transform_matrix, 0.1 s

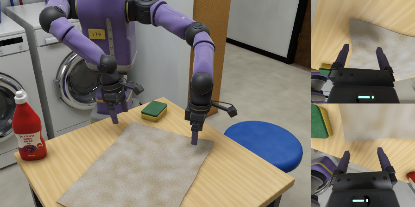R 347 115 63, 5 19 -98, 98 -20 1, 68. L 404 375 47, 0 -1 -100, 98 -19 0, 68. Camera 1234 355 638, -86 -11 -50, -13 99 0
right matrix: 0.192 0.980 0.046 0.347 0.962 -0.198 0.190 0.115 0.195 0.008 -0.981 0.063; gripper: 0.068
left matrix: 0.190 0.982 -0.004 0.404 0.982 -0.190 -0.007 0.375 -0.007 -0.003 -1.000 0.047; gripper: 0.068

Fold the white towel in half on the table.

right matrix: 0.218 0.975 0.047 0.346 0.953 -0.223 0.205 0.125 0.210 0.000 -0.978 0.056
left matrix: 0.220 0.975 -0.003 0.406 0.975 -0.220 -0.003 0.380 -0.004 -0.002 -1.000 0.048
